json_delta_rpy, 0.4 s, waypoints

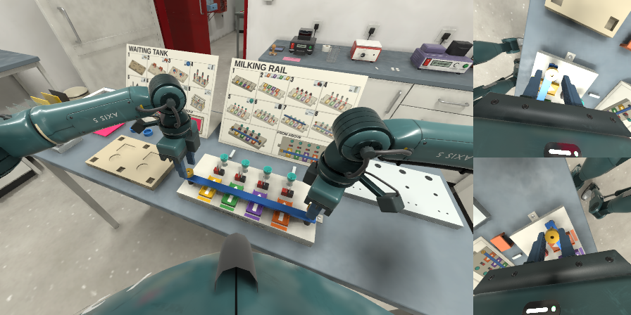R 318 -175 100, 0 0 -100, -79 61 0, 26. L 444 134 98, -1 1 -100, 97 -26 -1, 40. Base. Head 0 45. Camera 110 0 473, 70 0 -71, 0 -100 0

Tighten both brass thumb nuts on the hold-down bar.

{"right": {"position": {"x": -0.1, "y": -0.9, "z": -0.4}, "rotation": {"roll": 0.0, "pitch": -0.1, "yaw": -0.1}, "grip": 0.15}, "left": {"position": {"x": -0.8, "y": 0.6, "z": -1.6}, "rotation": {"roll": -0.1, "pitch": -0.2, "yaw": -0.2}}}
